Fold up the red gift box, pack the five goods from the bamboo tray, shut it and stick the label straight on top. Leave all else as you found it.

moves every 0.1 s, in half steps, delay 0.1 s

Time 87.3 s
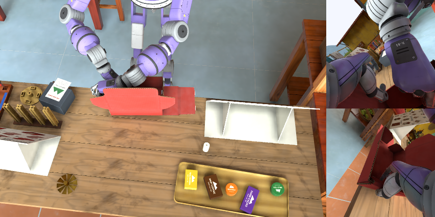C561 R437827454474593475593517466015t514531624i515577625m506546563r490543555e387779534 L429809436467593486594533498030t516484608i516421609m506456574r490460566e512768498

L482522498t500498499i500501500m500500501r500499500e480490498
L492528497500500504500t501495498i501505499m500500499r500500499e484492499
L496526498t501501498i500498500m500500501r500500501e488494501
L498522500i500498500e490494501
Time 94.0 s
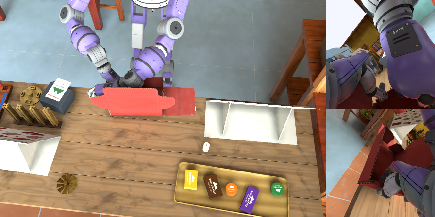C561 R436827455473593475592518466008t514534624i516568624m506547563r490543556e388779534 L424814435462591486593538498027t516482607i516424607m506456574r490460566e506763496

R510512495500502504500t500499500i500501500
R511514493501502506500t500499500i500501500
R509516493503502506500t501501499i500502500
R511514493503502506500t501501499i500502500
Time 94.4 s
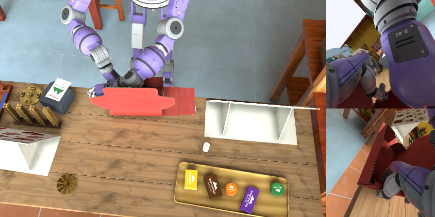C561 R438827454469592475591521465015t512528625i516571625m506547564r490543556e389780533 L424814435462592486593538498028t516483607i516424607m506456574r490460566e506763496

Rt502501499
R506508495500502502500t502503499 Lt501507498
Rt503501500i500502501m500496510r500497510
Rt502505499i500497500m500496509r500497509
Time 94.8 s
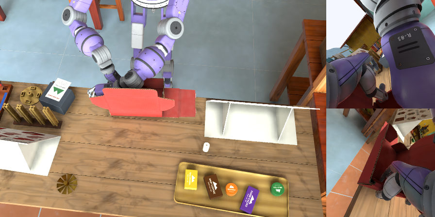C561 R438828454467591476590523464017t513528624i516573625m506547565r490543556e391780532 L424814435462592486593538498029t516484607i516424607m506456574r490460566e506763496

Rt502512497i501488498m500498504r500498505
Rt502525492i502476493m500500497r500501500 Lt501507498
Rt505536485i504468488r500501498
Rt505536484i503475490m500500497r500501498
